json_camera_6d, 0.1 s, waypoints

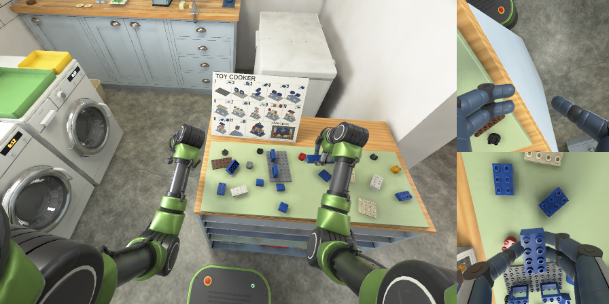R 373 23 862, -1 58 81, 0 81 -58, 21, tips 0 -18 146, 12 20 147, -12 19 147. L -179 45 877, 0 56 83, -82 -47 32, 44, tips 0 31 129, 12 -30 130, -12 -30 131. Base. Camera 826, 0 -56 -83
{"right": {"position": [0.373, 0.023, 0.862], "rotation": [1.000, 0.004, 0.012, 0.004, 0.813, -0.582], "gripper": 0.021, "thumb": [0.000, -0.018, 0.146], "index": [0.012, 0.020, 0.147], "middle": [-0.012, 0.019, 0.147]}, "left": {"position": [-0.179, 0.045, 0.877], "rotation": [-0.566, 0.682, -0.462, -0.824, -0.466, 0.322], "gripper": 0.044, "thumb": [0.000, 0.031, 0.129], "index": [0.012, -0.030, 0.130], "middle": [-0.012, -0.030, 0.131]}, "base": [0.000, 0.000, 0.000]}

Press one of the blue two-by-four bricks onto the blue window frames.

{"right": {"position": [0.372, 0.022, 0.862], "rotation": [1.000, 0.004, 0.013, 0.004, 0.813, -0.582], "gripper": 0.006, "thumb": [0.000, -0.010, 0.142], "index": [0.012, 0.013, 0.144], "middle": [-0.012, 0.013, 0.145]}, "left": {"position": [-0.180, 0.045, 0.877], "rotation": [-0.573, 0.679, -0.458, -0.819, -0.472, 0.325], "gripper": 0.044, "thumb": [0.000, 0.030, 0.129], "index": [0.012, -0.030, 0.130], "middle": [-0.012, -0.030, 0.130]}, "base": [0.000, 0.090, -0.002]}
